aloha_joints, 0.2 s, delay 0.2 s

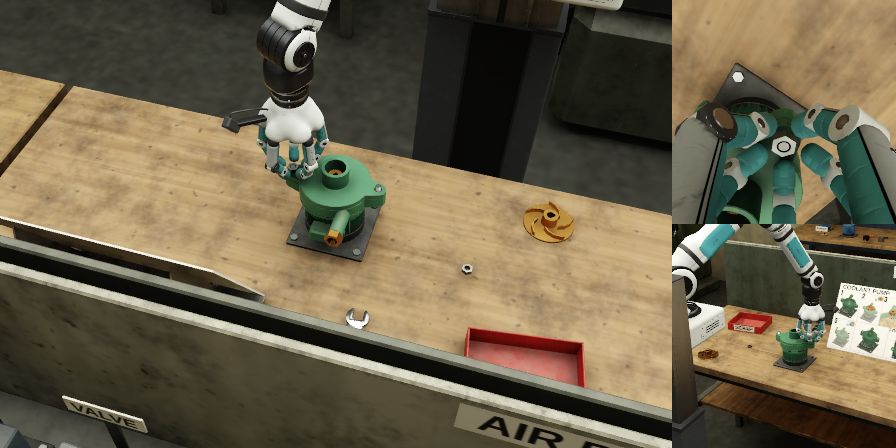R joints 30 45 101 0 34 169, 525 -270 134, 0 0 -100, -94 34 0, 28, tips 0 -22 147, 21 -6 147, 13 18 147, -13 18 146, -20 -6 146. Torso joints 830. Base. Camera 1416 53 1090, -62 -17 -76, -27 96 1
[0.528, 0.786, 1.759, 0.005, 0.598, 2.953, 0.18, 0.000, -0.022, 0.147, 0.021, -0.006, 0.147, 0.013, 0.018, 0.147, -0.013, 0.018, 0.146, -0.020, -0.006, 0.146, 0.830, 0.000, 0.000, 0.000]

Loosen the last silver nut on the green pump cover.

[0.528, 0.789, 1.754, 0.008, 0.602, 2.944, 0.12, 0.000, -0.016, 0.147, 0.015, -0.005, 0.147, 0.010, 0.014, 0.147, -0.009, 0.013, 0.147, -0.016, -0.006, 0.146, 0.830, 0.000, 0.000, 0.000]
